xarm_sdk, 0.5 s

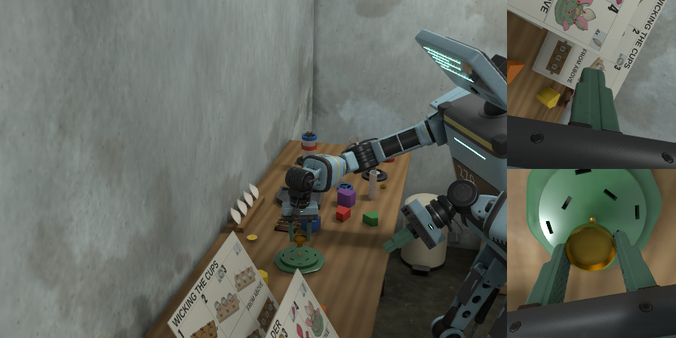R 601 -180 88, 0 2 -100, 98 -20 -1, 44. L 531 333 341, 82 -8 -57, 56 -4 82, 0. Base. Camera 1086 1482 1096, -18 -90 -40, -98 21 -2
right.set_servo_cartesian([600.9, -179.7, 88.0, -179.6, -1.0, 78.6])
right.set_gripper_position(337)
left.set_servo_cartesian([531.1, 332.8, 340.8, 124.5, 0.4, 85.1])
left.set_gripper_position(0)
base.move(0.0, 0.0, 0.0)

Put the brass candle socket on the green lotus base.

right.set_servo_cartesian([602.2, -177.5, 80.3, -179.6, -1.0, 78.6])
right.set_gripper_position(260)
left.set_servo_cartesian([531.0, 332.8, 340.7, 124.5, 0.4, 85.1])
base.move(-0.1, -0.1, 0.0)
